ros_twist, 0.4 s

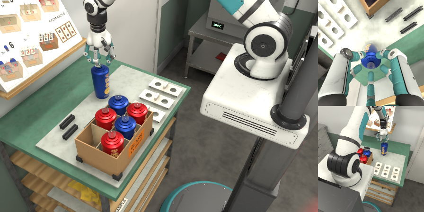R 682 -20 239, -1 -1 -100, 100 0 -1, 51, tips 0 -34 147, 31 -10 146, 19 27 146, -20 27 147, -32 -10 146. Base. Camera 42 810 967, 28 -67 -69, -89 -44 6

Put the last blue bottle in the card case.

twist: {linear: {x: 0.063, y: -0.047, z: -0.006}, angular: {x: 0.02, y: 0.01, z: 0.00}}
gripper: {position: 0.051}
thumb: {thumb_x: 0.000, thumb_y: 0.000, thumb_z: 0.000}
index: {index_x: 0.000, index_y: 0.000, index_z: 0.000}
middle: {middle_x: 0.000, middle_y: 0.000, middle_z: 0.000}
ring: {ring_x: 0.000, ring_y: 0.000, ring_z: 0.000}
little: {little_x: 0.000, little_y: 0.000, little_z: 0.000}
cmd_vel: {linear: {x: 0.000, y: 0.000}, angular: {z: 0.000}}
